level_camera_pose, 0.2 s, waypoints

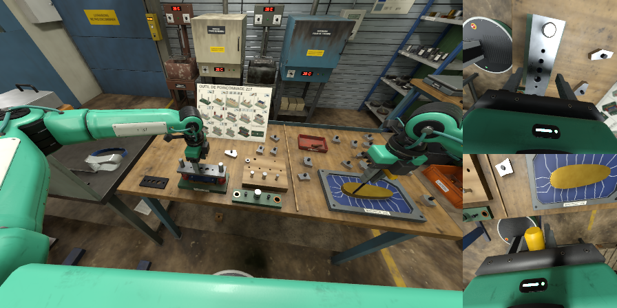R 429 398 279, 0 100 0, 100 0 -7, 19. L -128 484 413, 1 100 -1, 15 1 99, 70. Base. Head 3 46. Camera 616, 0 72 70, 100 0 0
R607600320500600500600500493019 L468621353501600499515501599070 B500500500 E500500

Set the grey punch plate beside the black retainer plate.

R607600320499600500600501493011 L468628353 E505499
